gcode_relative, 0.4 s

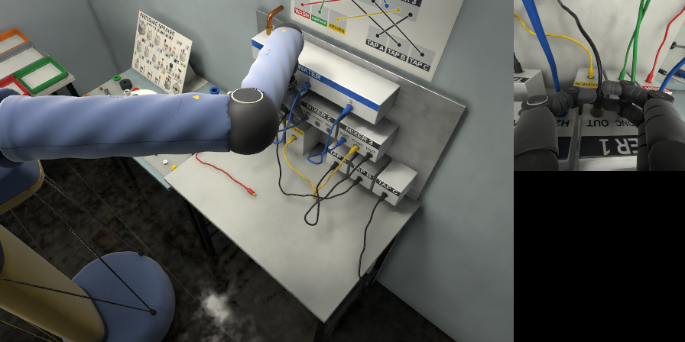R 899 -279 1019, 13 12 -98, -17 98 10, 6, tips 0 -16 158, 15 12 160, -15 14 160. Base. Camera 255 -969 1961, 35 49 -80, 76 -64 -6

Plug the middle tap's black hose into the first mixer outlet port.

G91 G1 X2.4 Y0.4 Z0.8 A0.0 B-1.0 C-0.7 S0.0
